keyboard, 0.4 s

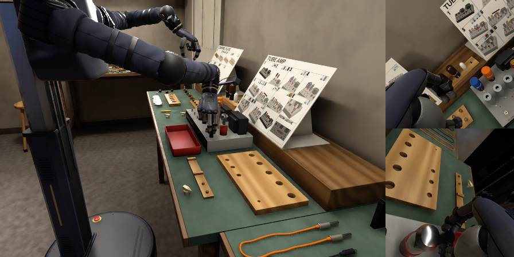R 75 360 866, 0 100 0, -11 0 -99, 21, tips 14 27 124, 23 61 126, 6 64 125, -10 44 56, -22 42 51. L -15 134 1246, 0 100 0, -100 0 -6, 31, tips 15 -24 124, 24 -69 125, 6 -70 125, -10 -40 66, -21 -39 59. Base. Camera 450, 0 38 92, 100 0 0

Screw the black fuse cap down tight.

R> z12 thumb 0 -2 0 index 0 9 0 middle 0 5 0 ring 0 -2 7 little 0 -3 5
